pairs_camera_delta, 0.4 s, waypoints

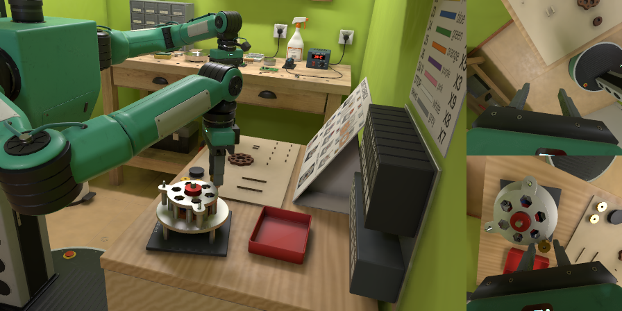R -38 43 844, -6 91 41, -25 -41 88, 37. L -29 -254 1354, -6 91 41, -84 17 -52, 60. Camera 503, 6 -91 -41

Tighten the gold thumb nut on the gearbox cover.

R: position x=+1 y=+0 z=+0 rotation rx=+1.7 ry=-26.6 rz=-11.6 | L: position x=+0 y=+0 z=+0 rotation rx=+0.1 ry=+0.6 rz=+0.2
